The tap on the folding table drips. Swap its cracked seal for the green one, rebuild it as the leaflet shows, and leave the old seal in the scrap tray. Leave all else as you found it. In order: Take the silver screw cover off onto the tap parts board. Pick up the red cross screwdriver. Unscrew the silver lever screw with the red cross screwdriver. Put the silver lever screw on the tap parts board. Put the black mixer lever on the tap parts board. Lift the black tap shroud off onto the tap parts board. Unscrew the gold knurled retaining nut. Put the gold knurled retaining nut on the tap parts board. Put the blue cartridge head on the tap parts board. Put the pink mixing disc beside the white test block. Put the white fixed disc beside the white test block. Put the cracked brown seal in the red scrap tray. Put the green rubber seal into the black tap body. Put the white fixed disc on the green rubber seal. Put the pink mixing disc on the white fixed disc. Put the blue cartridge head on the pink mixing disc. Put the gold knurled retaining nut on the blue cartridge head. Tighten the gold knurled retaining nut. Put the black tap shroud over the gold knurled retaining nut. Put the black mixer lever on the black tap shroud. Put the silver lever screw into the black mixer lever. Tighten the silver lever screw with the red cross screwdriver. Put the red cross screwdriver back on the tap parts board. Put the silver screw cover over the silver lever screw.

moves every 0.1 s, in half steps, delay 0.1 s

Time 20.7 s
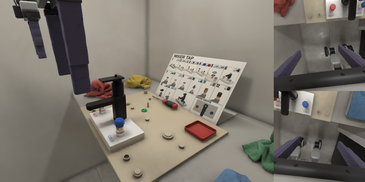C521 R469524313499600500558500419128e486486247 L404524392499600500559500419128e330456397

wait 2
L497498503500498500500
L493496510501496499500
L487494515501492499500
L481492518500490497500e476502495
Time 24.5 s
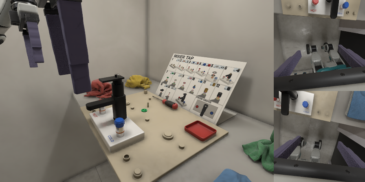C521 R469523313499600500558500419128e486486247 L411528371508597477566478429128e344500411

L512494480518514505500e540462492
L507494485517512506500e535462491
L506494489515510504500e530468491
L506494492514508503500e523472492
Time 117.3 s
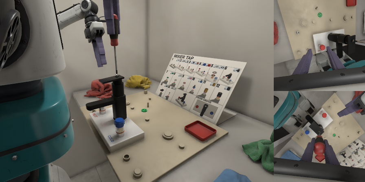C521 R480503383501600499534500594029e489434308 L457539416518594471550466421050e375497448

R500506500
R500506500
R500506500
R500506500
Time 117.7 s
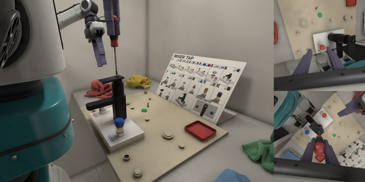C521 R480504383501600499534500594029e489434308 L457539416518594471550466421050e375497448

R500506500
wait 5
R501500501
hold
R500500500
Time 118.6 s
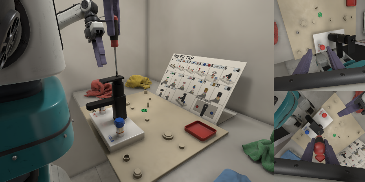C521 R480504383501600499534500594029e489434308 L457539416518594471550466421050e375497448

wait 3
R500502500
hold
R500504500
R500504500500496500500
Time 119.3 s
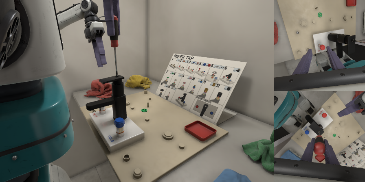C521 R480504383501600499534500594029e489434308 L457539416518594471550466421050e375497448

R500504500500490500500
R500504500500486500500
R500504500500484500500
R500500500500506500500
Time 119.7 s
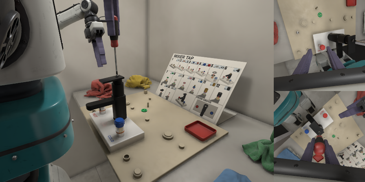C521 R480504383502600500527500596029e490434308 L457539416518594471550466421050e375497448

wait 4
R500500500
R500502500
R500506500
R500508500
hold
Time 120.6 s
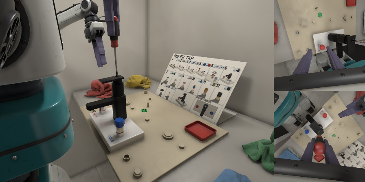C521 R480504383502600500531500595029e490434308 L457539416518594471550466421050e375497448

R500506500
hold
hold
R500504500
hold
hold
R500506500
hold
R500508500
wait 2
R500510500500486500500
R500510500500462500500
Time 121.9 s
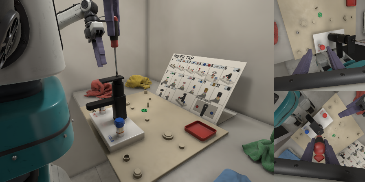C521 R480504383502600500529500596029e490434308 L457539416518594471550466421050e375497448

R500510500500446500500
R501508501499442501500
R501508501499442501500
R500510500500442500500
